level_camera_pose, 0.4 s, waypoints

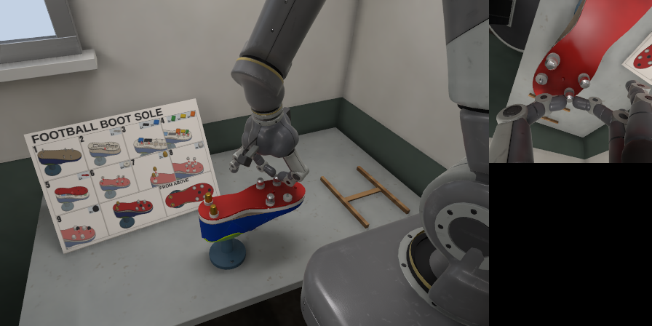R 65 473 595, 15 97 17, -77 0 64, 9, tips 0 -18 158, 30 105 171, 0 13 160, -30 105 171. Base. Camera 656, -1 59 81, 100 2 0
R516618399515597517423500564009t500500500i500500500m500500500r500500500 B500500500

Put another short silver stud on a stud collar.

R516618399515597517423500564017t500495500i500499501m500505500r500498501
